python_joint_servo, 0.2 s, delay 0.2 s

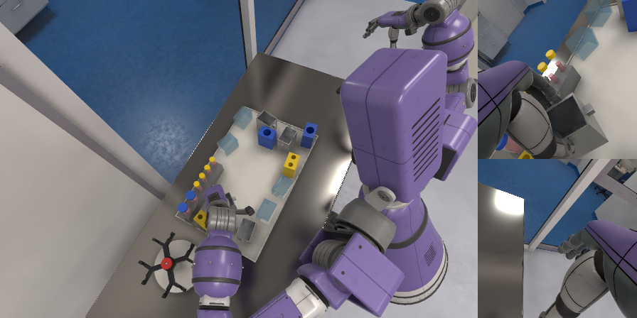R joints 6 65 66 115 71 -106 12, 323 -517 283, 0 0 -100, 96 -27 0, 96, tips 15 -12 123, 21 106 124, 4 106 125, -12 107 122. L joints 131 81 -115 133 69 -51 33, 418 234 141, 0 0 -100, -90 44 0, 44, tips 15 -17 124, 24 -76 125, 6 -76 125, -10 -40 59. Torso joints 465. Base. Camera 150 319 1030, 34 -25 -91, -76 -64 -11
right.servo_j([0.102, 1.142, 1.146, 2.011, 1.241, -1.851, 0.214])
right.gripper.move(0.096)
right.move_thumb(0.015, -0.012, 0.123)
right.move_index(0.021, 0.106, 0.124)
right.move_middle(0.004, 0.106, 0.125)
right.move_ring(-0.012, 0.107, 0.122)
left.servo_j([2.291, 1.415, -2.013, 2.316, 1.198, -0.888, 0.571])
left.gripper.move(0.044)
left.move_thumb(0.015, -0.017, 0.124)
left.move_index(0.024, -0.076, 0.125)
left.move_middle(0.006, -0.076, 0.125)
left.move_ring(-0.010, -0.040, 0.059)
torso.move(0.465)
base.move(0.000, 0.000, 0.000)

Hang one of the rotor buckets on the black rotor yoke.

right.servo_j([0.102, 1.142, 1.148, 2.013, 1.241, -1.852, 0.215])
right.move_ring(-0.013, 0.107, 0.122)
left.servo_j([2.417, 1.583, -1.845, 2.302, 1.423, -1.128, 0.456])
left.gripper.move(0.030)
left.move_thumb(0.017, -0.046, 0.116)
left.move_index(0.023, -0.061, 0.122)
left.move_middle(0.005, -0.062, 0.121)
left.move_ring(-0.010, -0.041, 0.057)
